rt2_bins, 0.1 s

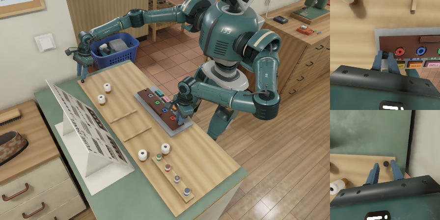R 647 -431 58, 35 9 -93, 26 -97 0, 33. L 408 141 70, 7 -2 -100, -25 -97 0, 17. Base. Camera 910 639 873, -44 -53 -73, -80 59 5

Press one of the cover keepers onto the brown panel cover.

0 128 128 122 128 128 128 179 127 128 125 128 128 128 255 128 128 128
